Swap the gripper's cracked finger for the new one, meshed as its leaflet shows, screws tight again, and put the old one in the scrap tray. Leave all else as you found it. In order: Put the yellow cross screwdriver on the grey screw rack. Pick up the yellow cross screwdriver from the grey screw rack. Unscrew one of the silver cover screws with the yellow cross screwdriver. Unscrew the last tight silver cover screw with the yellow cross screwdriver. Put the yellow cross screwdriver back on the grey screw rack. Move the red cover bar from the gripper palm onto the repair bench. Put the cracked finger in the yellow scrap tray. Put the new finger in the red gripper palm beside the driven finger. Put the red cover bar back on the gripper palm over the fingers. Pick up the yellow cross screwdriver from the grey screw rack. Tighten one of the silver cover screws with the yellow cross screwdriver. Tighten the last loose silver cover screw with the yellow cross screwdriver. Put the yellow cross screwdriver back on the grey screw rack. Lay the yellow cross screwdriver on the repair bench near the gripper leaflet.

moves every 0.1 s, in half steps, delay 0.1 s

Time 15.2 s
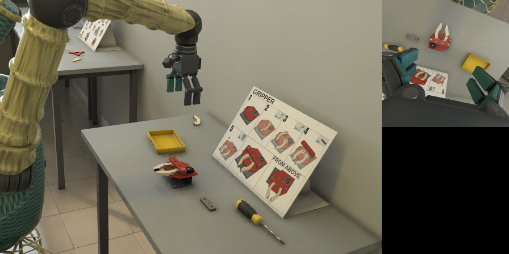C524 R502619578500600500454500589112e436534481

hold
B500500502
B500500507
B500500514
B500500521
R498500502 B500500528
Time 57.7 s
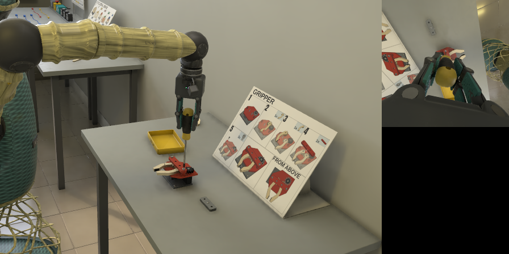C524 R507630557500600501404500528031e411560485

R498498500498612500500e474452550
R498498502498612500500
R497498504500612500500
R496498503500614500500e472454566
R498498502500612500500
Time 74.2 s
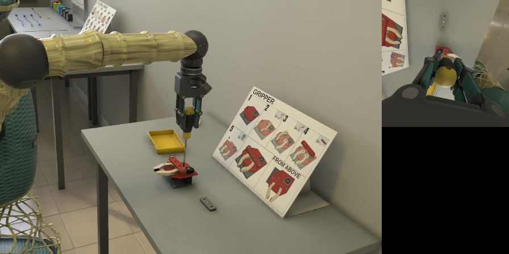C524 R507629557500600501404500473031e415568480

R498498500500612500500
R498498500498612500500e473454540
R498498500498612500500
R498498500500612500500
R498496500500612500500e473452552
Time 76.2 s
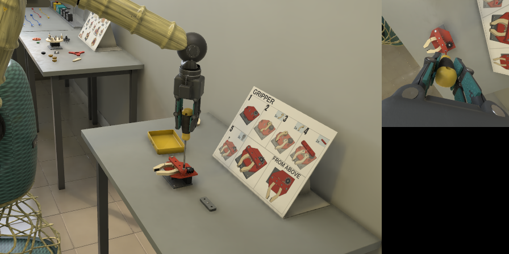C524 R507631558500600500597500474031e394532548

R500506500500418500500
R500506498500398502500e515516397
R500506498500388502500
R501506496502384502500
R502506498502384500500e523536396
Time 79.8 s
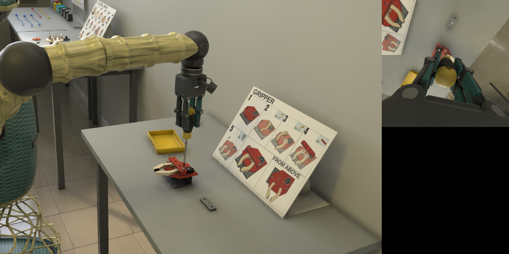C524 R507629558500600500417500444031e417571478

R498498498500604500500
R498498500500592500500e481466527
R498498502500574500500
R500504498500548500500
R500514498500520500500
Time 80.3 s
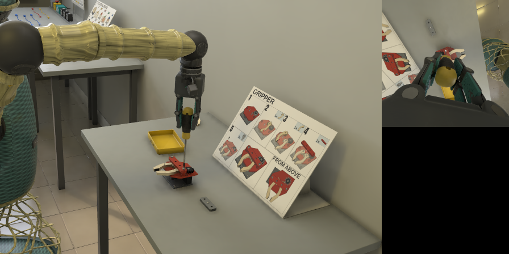C524 R507629557500600500402500519031e412562484

R500514502500486500500
R500508502500454500500e514524482
R502506502500424500500e521536473
R502506502500402500500
R500506502500392500500e524546469
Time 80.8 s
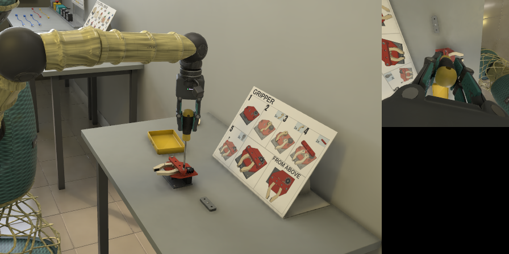C524 R507631557500600500401500486031e414565482

R498506502500390500500
R498506502500388502500
R498506502500388502500e523546475
R498506502500390502500
R498506500500392502500
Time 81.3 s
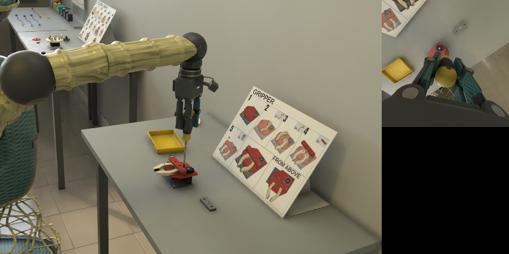C524 R507631558501600499461500408031e419575475

R498506500500396502500e518538482
R498506500500408502500
R500506498500428502500
R500506498500460502500
R500506500
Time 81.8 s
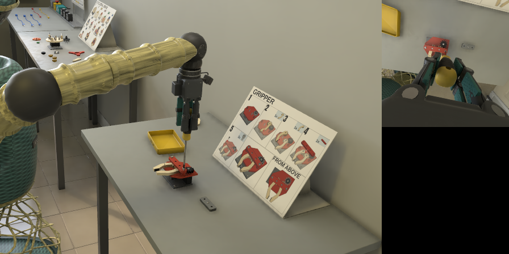C524 R507631558501600500539500408031e423583471

hold
hold
R500496498
R502486498500502500500
R500478500500512500500
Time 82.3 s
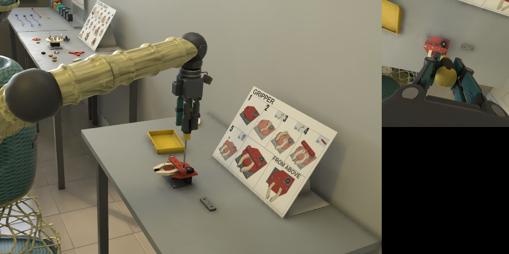C524 R507630558500600500541500409031e423583471

R499480504498528500500e499488508
R497488508498558500500e495482511
R497496510500584500500
R493498511500594500500
R494498513500598500500e482466518
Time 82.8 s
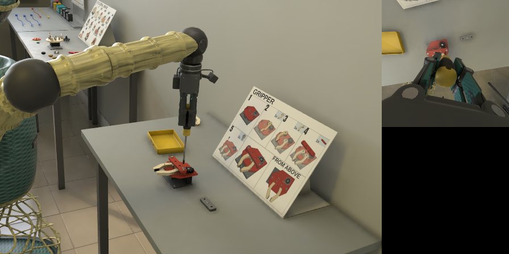C524 R506627559500600500491500400031e422579474

R493498511500598498500e484468518
R495498511500598500500
R493498511500598500500
R493498511500598500500
R493498511500600500500e477462525
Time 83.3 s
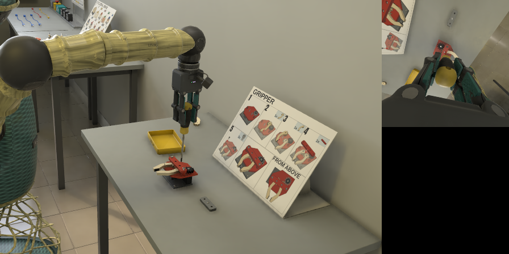C524 R505627562500600500415500448031e417568480

R493498511500600500500e477462527
R493498511500598500500e476458533
R491498511500598500500e473454538
R489498511500598500500e471454542
R492498513500600500500e470454548
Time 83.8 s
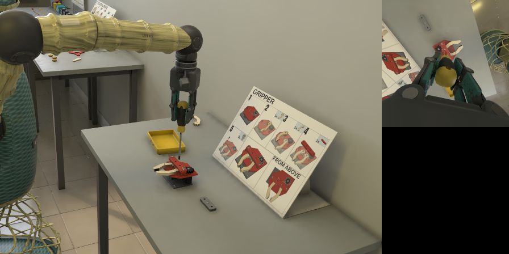C524 R503627565500600500405500530031e410557489

R492498513500600500500e471454552
R492498513500598500500e469452557
R491498511500598500500e470454562
R492498513498598500500e469456569
R494498513498598500500e469458573
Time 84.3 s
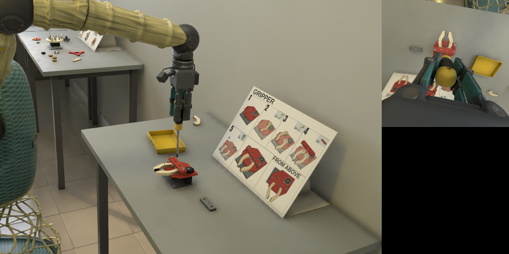C524 R501627568500600501468499595031e402544504

R494498515500598500500e470460579
R494498515500600500500e469462583
R494498513500600500500e469466587
R494500513500598500500e470470591
R494500513500598498500e470474595
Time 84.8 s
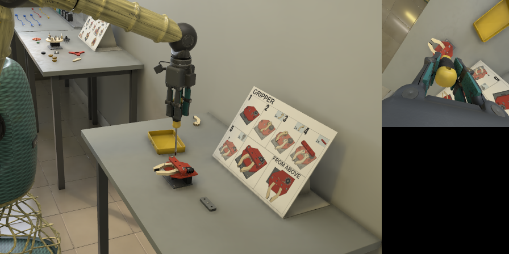C524 R499627572500600500566500575031e394534526

R494498513498598500500e473480598
R494498515500598500500e475486600
R494498515500598500500e477490602
R494498513500598500500e479496604
R496500513500596500500e481502601
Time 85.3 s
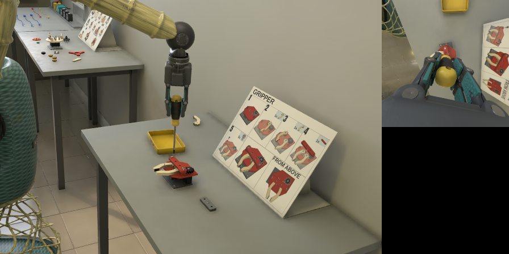C524 R497627575500600500600500491031e386529553

R495502511500588500500e486508595
R497508506498562500500e493508568
R499516504498534500500e501508536
Re502504516
R500504500500502500500
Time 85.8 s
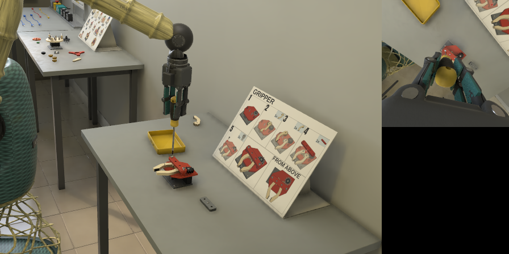C524 R497630577500600499578500437031e384530573

hold
hold
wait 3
R500502500502502500500
R498504502
R498510502
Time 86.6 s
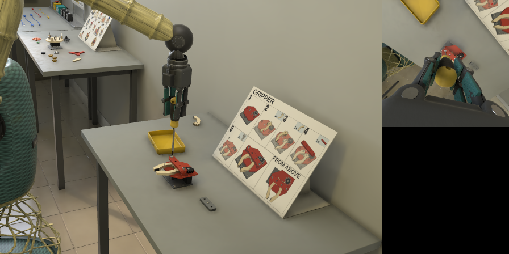C524 R497630577500600500577500437031e384530573

R500516502500494500500
R500512500500470500500
R498506498500442500500
R497508496500414500500e513492414
R500506498500394500500e520496390
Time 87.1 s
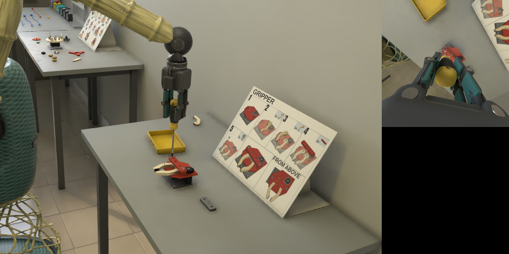C524 R496632578501600500590500455031e385530568

R500506498500384500500
R500506498500382500500e529512383
R500508498500384500500
R502506498500384500500e535524386
R502506498500384500500
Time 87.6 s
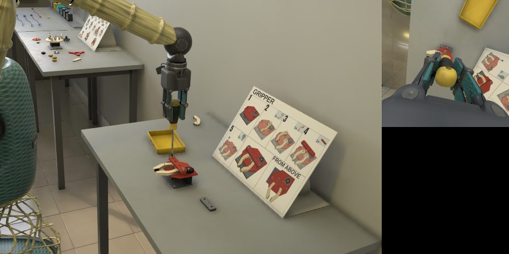C524 R496632577501600500583500556031e391531538

R502506500500382500500
R500506500500382500500e541544400
R500506500502384500500
R502506498502384502500
R502504500502384502500e544554420
